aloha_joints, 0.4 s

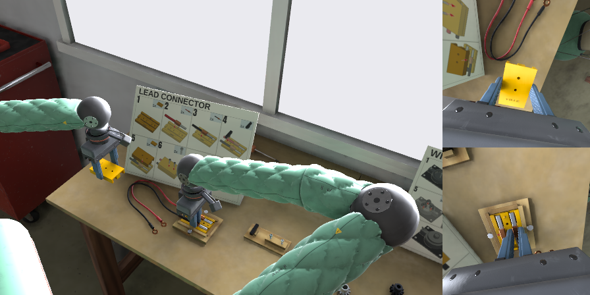R joints -43 133 48 131 111 -68 -3, 571 -195 894, 0 1 -100, -95 32 0, 10. L joints 112 41 -92 118 -70 93 -32, 629 93 993, 0 0 -100, -95 32 0, 55. Torso joints 457. Base. Camera -182 -423 1858, 74 15 -65, 21 -98 1
[1.950, 0.718, -1.609, 2.054, -1.230, 1.621, -0.562, 0.50, -0.746, 2.325, 0.845, 2.280, 1.944, -1.188, -0.051, 0.09, 0.457, 0.000, 0.000, 0.000]

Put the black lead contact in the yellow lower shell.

[1.951, 0.719, -1.608, 2.055, -1.230, 1.621, -0.561, 0.41, -0.750, 2.320, 0.858, 2.278, 1.948, -1.199, -0.051, 0.19, 0.458, 0.000, 0.000, 0.000]
